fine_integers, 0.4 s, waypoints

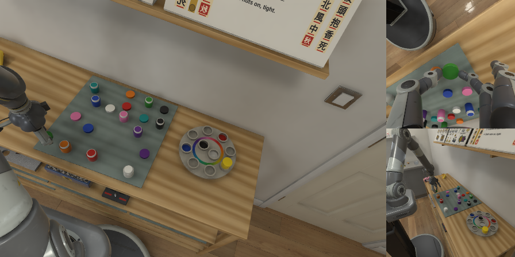R 407 317 87, 7 -5 -100, 58 82 0, 36, tips 0 -31 176, 30 99 175, 0 28 178, -30 99 175. Base. Camera 85 -201 926, 57 1 -82, 29 -94 19
40749,31652,8691,9253,29153,-403,3598,0,-3090,17597,3034,9858,17514,0,2838,17781,-3034,9936,17461,0,0,0

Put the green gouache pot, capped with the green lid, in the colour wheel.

46597,27214,9171,8367,29430,-404,2133,0,-2515,17471,3034,9721,17562,0,2057,17517,-3034,9654,17595,0,0,3
